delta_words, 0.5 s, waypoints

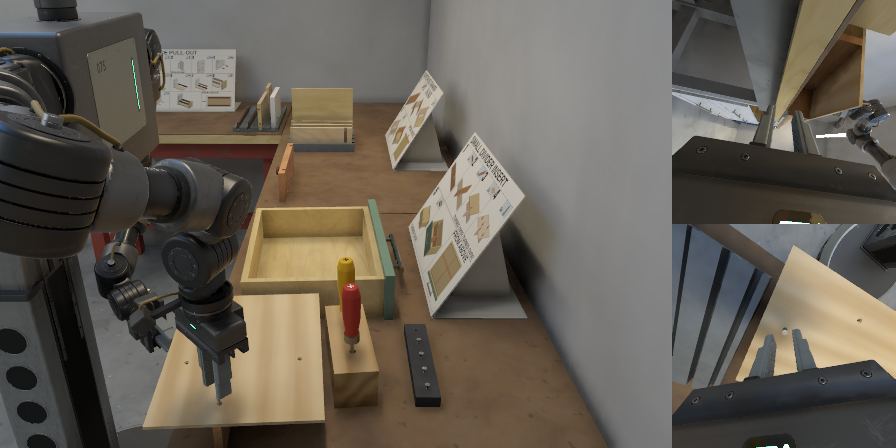R -168 537 626, 0 100 0, -68 0 73, 24. L -319 680 903, 66 0 -75, 0 -100 -1, 24. Base. Camera 1469, 0 42 91, 100 0 0

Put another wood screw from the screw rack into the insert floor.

R right 143 up 109 away 76 tipnear 1 ccw 11 tipright 1 close 8 L right 0
